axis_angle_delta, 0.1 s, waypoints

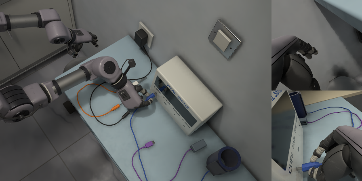R 629 -410 874, 67 -21 -71, -40 -91 -11, 3, tips 14 32 124, 21 56 125, 5 43 64, -12 42 57, -27 39 52. L 594 -12 734, 0 0 -100, -100 0 0, 96, tips 15 12 123, 26 -105 124, 5 -106 125, -16 -106 122, -40 -102 103. Camera 270 -651 1855, 31 27 -91, 79 -61 9

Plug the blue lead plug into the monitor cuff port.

right position: 0.3 0.0 0.0; gripper: 0.0; thumb: 0.3 1.7 -0.5; index: -0.1 -1.6 -0.7; middle: 0.0 0.1 -0.1; ring: 0.0 0.1 -0.1; little: 0.0 0.1 -0.1
left position: 0.1 0.0 0.0
